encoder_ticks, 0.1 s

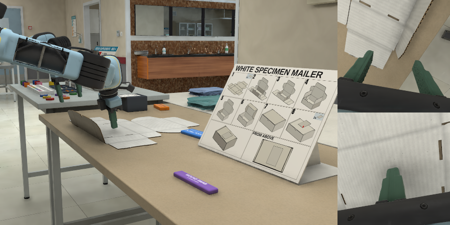R joints 96 19 -85 82 66 -72 68, 576 -37 29, 21 16 -96, -4 -98 -17, 0. L joints 103 42 -83 114 -108 90 -13, 486 175 120, 18 1 -98, -98 -12 -18, 72. Torso joints 426. Base. Camera -55 -1355 331, 55 82 -17, 83 -56 0
3143,2261,1075,2981,2798,1226,2818,0,3224,2530,1109,3344,824,3073,1904,72,426,0,0,2048

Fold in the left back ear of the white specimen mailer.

3143,2261,1075,2981,2798,1226,2818,0,3216,2523,1122,3318,838,3080,1977,77,426,0,0,2048
